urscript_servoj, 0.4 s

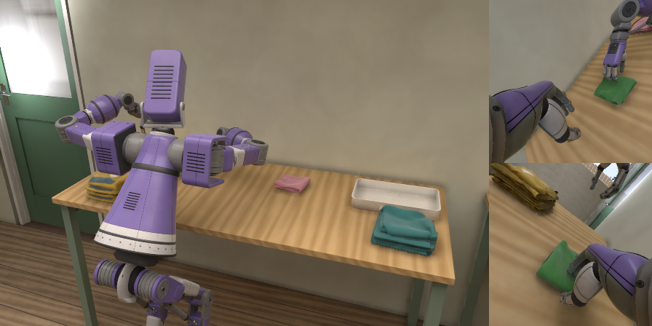R joints 107 16 -82 73 99 -55 -40, 556 87 38, 2 7 -100, 4 100 7, 41, tips 15 19 125, 21 75 126, 4 75 125, -13 76 122. L joints 124 82 -78 106 95 -67 -1, 505 350 202, 0 0 -100, -90 43 0, 34, tips 15 -22 125, 21 -71 125, 4 -71 125, -13 -72 122. Torso joints 352. Base. Camera -1121 -820 879, 85 35 -39, 38 -93 -1
servoj([1.8605, 0.2862, -1.4307, 1.2732, 1.7323, -0.9603, -0.6989]) # right
rq_move(146) # right
set_thumb([0.015, 0.019, 0.125]) # right
set_index([0.021, 0.075, 0.126]) # right
set_middle([0.004, 0.075, 0.125]) # right
set_ring([-0.013, 0.076, 0.122]) # right
servoj([2.1689, 1.4294, -1.3533, 1.8495, 1.6564, -1.1747, -0.0117]) # left
rq_move(165) # left
set_thumb([0.015, -0.022, 0.125]) # left
set_index([0.021, -0.071, 0.125]) # left
set_middle([0.004, -0.071, 0.125]) # left
set_ring([-0.013, -0.072, 0.122]) # left
set_torso([0.352])
set_base([0.000, 0.000, 0.0000])

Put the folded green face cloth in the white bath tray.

servoj([1.8191, 0.2742, -1.4346, 1.2441, 1.7159, -0.9378, -0.7305]) # right
rq_move(145) # right
set_ring([-0.013, 0.075, 0.122]) # right
servoj([2.1685, 1.4278, -1.3538, 1.8468, 1.6565, -1.1744, -0.0130]) # left
